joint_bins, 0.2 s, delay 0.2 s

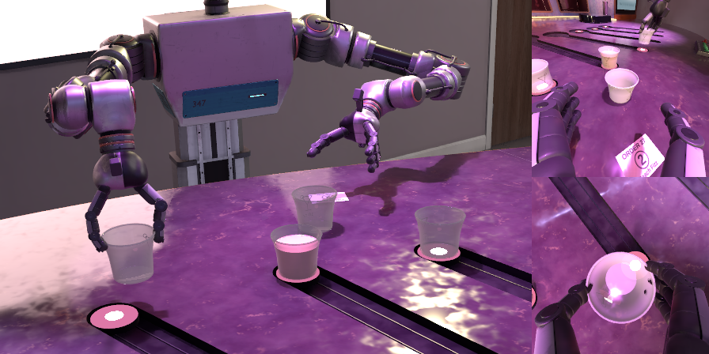R joints 81 30 -42 36 -133 85 -84, 817 -416 129, 38 -5 -92, -15 -99 -1, 81, tips 0 -50 144, 23 43 147, 0 48 147, -23 44 147. L joints 54 60 -60 121 -119 28 -76, 553 111 119, 61 -71 -34, -76 -65 0, 120, tips 0 70 145, 23 -68 146, 0 -68 147, -23 -68 147. Torso joints 755. Camera 2099 -623 673, -89 32 -33, 35 93 -5

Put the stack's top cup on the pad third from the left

127 125 129 112 127 116 122 133 128 128 128 128 128 128 128 128 128 128 128 128 128 128 128 128 128 128 128 244 128 128 128 128 128 128 128 128 128 128 128 128 128
